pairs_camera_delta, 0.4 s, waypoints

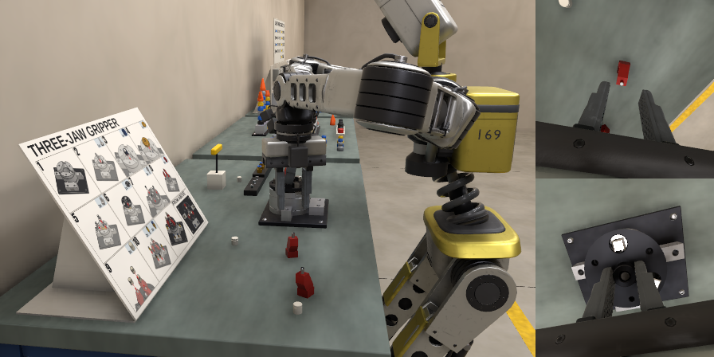R 53 -3 1191, -17 94 28, 14 -26 96, 25. L 48 44 943, 1 96 26, 99 -5 16, 36. Base. Camera 1257, 0 -97 -26

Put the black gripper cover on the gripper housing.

R: position x=+0 y=+8 z=+3 grip=-25 | L: position x=+0 y=+0 z=+0
